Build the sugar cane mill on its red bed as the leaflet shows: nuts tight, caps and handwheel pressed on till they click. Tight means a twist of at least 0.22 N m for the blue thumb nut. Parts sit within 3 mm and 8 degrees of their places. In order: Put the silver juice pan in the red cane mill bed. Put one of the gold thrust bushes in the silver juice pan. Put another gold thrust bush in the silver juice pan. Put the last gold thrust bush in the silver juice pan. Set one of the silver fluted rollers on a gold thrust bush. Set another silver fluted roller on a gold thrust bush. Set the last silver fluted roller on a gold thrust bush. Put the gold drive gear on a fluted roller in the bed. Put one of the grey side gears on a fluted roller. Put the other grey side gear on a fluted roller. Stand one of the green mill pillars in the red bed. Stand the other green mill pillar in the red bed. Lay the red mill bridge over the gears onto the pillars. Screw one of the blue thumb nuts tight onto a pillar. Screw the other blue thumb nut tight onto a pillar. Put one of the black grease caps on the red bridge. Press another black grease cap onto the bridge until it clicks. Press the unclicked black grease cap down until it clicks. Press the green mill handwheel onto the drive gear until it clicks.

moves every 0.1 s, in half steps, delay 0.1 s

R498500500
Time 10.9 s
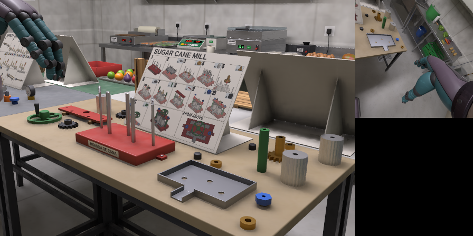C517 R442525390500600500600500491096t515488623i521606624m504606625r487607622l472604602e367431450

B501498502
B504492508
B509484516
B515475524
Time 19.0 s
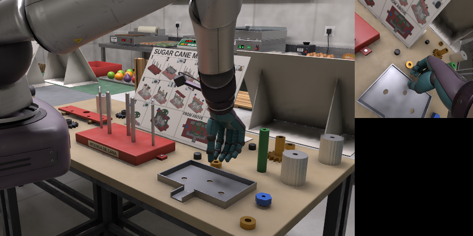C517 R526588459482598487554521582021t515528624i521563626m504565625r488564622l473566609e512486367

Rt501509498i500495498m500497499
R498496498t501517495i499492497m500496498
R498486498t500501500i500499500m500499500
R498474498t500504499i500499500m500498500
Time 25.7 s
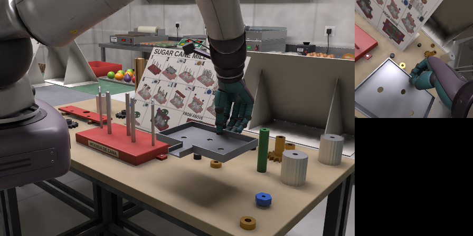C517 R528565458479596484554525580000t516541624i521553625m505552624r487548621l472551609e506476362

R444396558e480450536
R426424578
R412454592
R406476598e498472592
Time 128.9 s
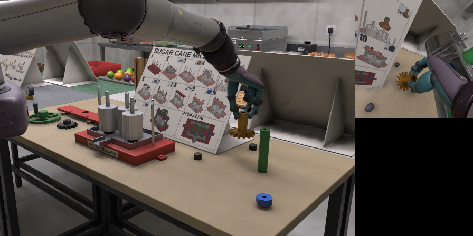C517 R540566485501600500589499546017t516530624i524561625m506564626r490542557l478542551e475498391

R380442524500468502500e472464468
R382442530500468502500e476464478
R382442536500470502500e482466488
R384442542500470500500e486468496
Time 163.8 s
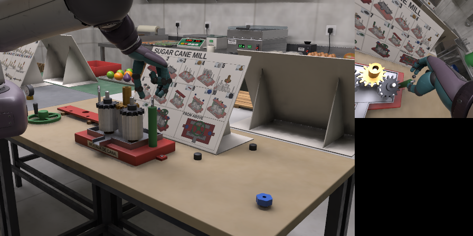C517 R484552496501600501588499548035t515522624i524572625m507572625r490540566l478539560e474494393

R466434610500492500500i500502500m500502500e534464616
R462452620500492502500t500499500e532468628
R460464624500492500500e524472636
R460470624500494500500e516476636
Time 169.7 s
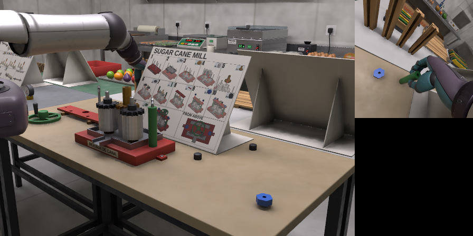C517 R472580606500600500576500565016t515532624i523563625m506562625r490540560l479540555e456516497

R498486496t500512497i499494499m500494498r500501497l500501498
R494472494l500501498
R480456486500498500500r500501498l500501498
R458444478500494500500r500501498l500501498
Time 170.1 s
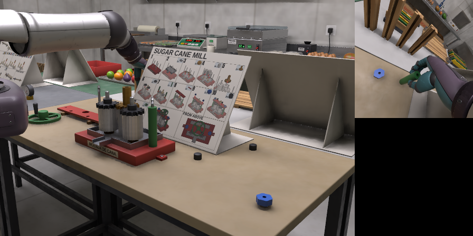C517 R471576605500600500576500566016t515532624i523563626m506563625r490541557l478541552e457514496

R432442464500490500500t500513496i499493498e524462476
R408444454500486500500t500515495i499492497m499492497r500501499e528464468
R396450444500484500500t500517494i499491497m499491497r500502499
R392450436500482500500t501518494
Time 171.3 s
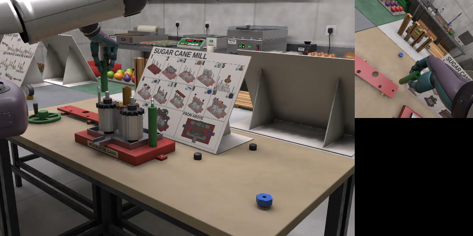C517 R438549567501600501554499584015t514532624i524563625m506562625r490543555l478542551e475492468

R512444376498484502500e538478380
R514444378498484502500e532478376
R512446380498484500500e524484378
R512448384500484500500e518490378
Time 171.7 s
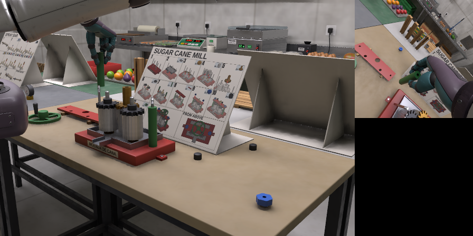C517 R440540547500600500546500589015t514532624i524563625m506562625r490543555l478542551e480488447

R510458396500486500500e512498388
R510468412500488500500e508506404
R506488436
R504502460498494502500
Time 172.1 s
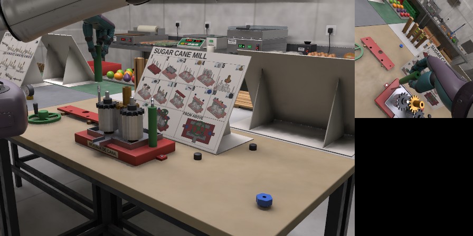C517 R442534531501600501539499592015t514532624i524563625m506562625r490543555l478542551e482488430

R502508480
hold
hold
hold
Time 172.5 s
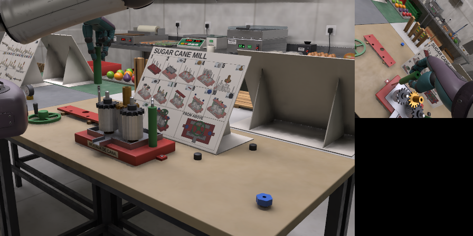C517 R442536529500600500538500593015t514532624i524563625m506562625r490543555l478542551e482490427

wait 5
R498502498504500498500
R498504498506500498500
R500512496
R500518496
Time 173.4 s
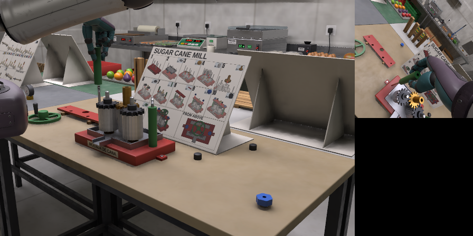C517 R442537529500600502538498592015t514532624i524563625m506562625r490543555l478542551e482490427

R500530498
R498540498
R498556498e508528506
R498572498e510538508
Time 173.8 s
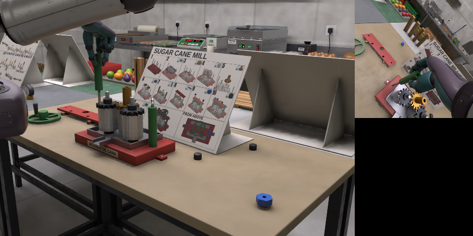C517 R442543529500600502538498592015t514532624i524563625m506562625r490543555l478542551e483493427

R498584498i498490497e512544508
R498590498e510546510
R498590498e510548510
R498586496e508548510
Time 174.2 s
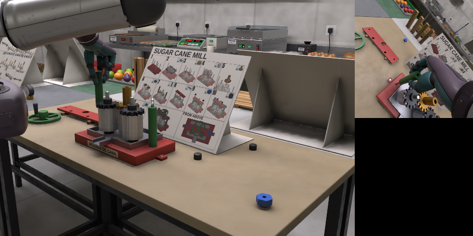C517 R442558529500600502538498593015t514532624i524563625m506562625r490543555l478542551e485500429

R498572498
R498558498
R498542498
R500530498t501513496i498493497m500493497
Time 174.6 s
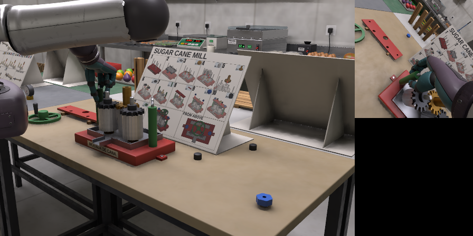C517 R442569529500600502538498593015t514532624i524563625m506562625r490543555l478542551e486506430

R500518498t501504499i499498499m500498499
R500510498t500499500i500501500m500501500
Rt500497500i501503500m500503500
Rt500495500i500505500m500505500
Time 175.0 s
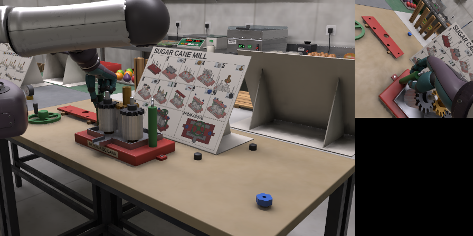C517 R442572529500600502538498593019t514530624i524565625m505564625r490543555l478542551e486508430

Rt500491500i500509500m500509500r500498504l501498504
Rt501493500i500506500m501506500l500499503
Rt501496500i500503500r500498507l501498506
R498498498l500499503
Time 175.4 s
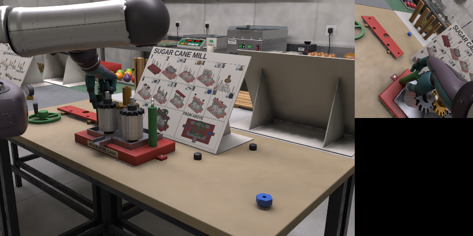C517 R442572529500600502538498592034t515522624i524572625m506571625r490541560l478540555e486508430

R498490498r500500502l500500503
R498474498r500500502l500500502
R498452498r500500502l501499502e498476494
R498430500l501499502e496462492
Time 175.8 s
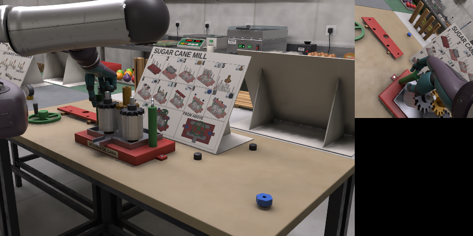C517 R442569529500600502538498592035t515522624i524572625m506571625r490541564l478539558e486506430

R492428510500502500500r500500502e494464512
R484444528500506500500
R472476552500510500500t500488500i500512500m500513500
R462508574500514500500t500480500i500519500m500520500
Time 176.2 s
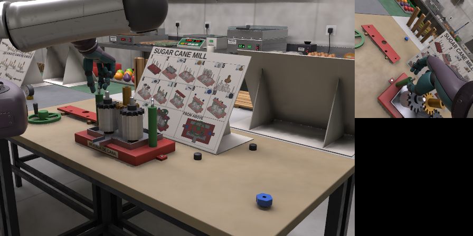C517 R440559533500600502540498591039t515520624i524574625m507574625r490541566l479539559e485500435

R454534592498516500500e482514638
R446546602498518500500e472526650
R444552606500518500500e460534650
R442552606500518500500e450536644
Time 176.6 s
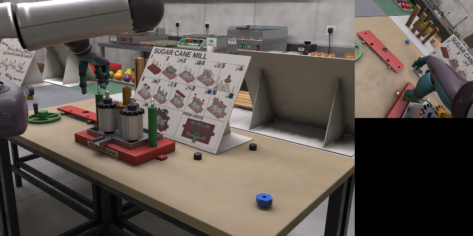C517 R432566549500600501549499587073t515502624i524591625m507591625r490541566l479539559e481503459

R444552606500520500500e442534634
R444552606500520500500e434540628
R446552604500520500500e426536618
R446550602500518500500e422538608
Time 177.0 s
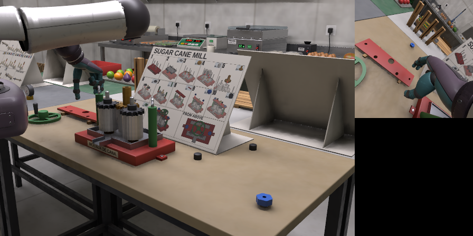C517 R423575568500600500559500581074t515502624i524591625m507591625r490541566l479539559e470509481

R452548594500516500500e422536594
R458544580500514500500e430540578
R470542558502512500500
R480538534
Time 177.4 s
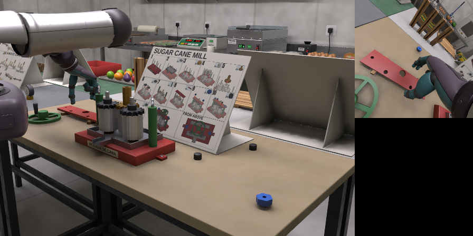C517 R415583583500600499566501575074t515502624i524591625m507591625r490541566l479539559e458516495

R490530516
hold
hold
hold
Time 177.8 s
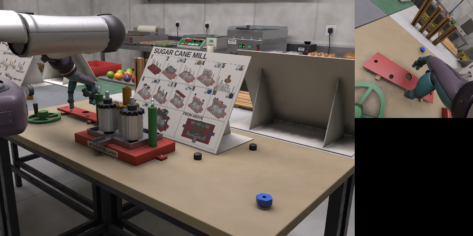C517 R414587585500600500567500574074t515502624i524591625m507591625r490541566l479539559e456518497

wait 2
R500518498
R500534498500500498500
R500544498
R498538498t500507500i500493500m500494500
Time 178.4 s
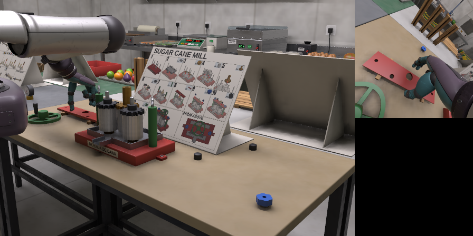C517 R414591585500600500567500574074t515502624i524591625m507591625r490541566l479539559e455520498

R500526498500500500500t500513500i500487500m500488500
Rt500513500i500487500m500488500
Rt500512500i500489500m500488500
R500500496t501505500i499498500m500499500
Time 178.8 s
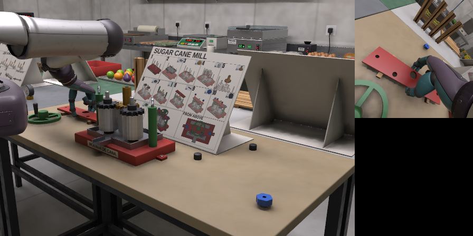C517 R414595585500600500567500574055t515510624i524581625m507581626r490541566l479539559e455521498

Rt501518498i499493499m500494498r500500498l500501498
R498500496t502530494i498487498m499489496r500500497l501500497
Rt502532493i498484498m499486496l501500497
Rt502533493i498482497m499484496r500500497l501500497
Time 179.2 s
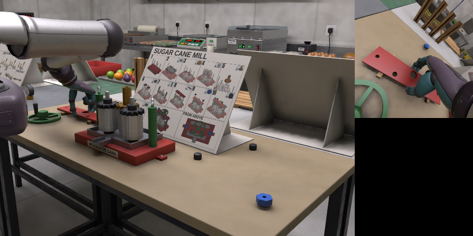C517 R414595585500600500567500574053t515513624i524581625m506581625r490541563l479539557e455521498

R500492498i499481497r500500497e502504498
R502480496l500500498e504500496
R504458492r500500497l500500498
R508428486
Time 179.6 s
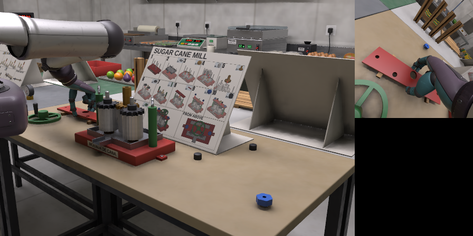C517 R414593585500600500567500574053t514512624i524580625m506581625r491541560l479539554e455521498

R516406472i498482497r499501497l500501498
R528392454e542442460
R542392434e556446442
R552400418r500501498l500501499e564452426
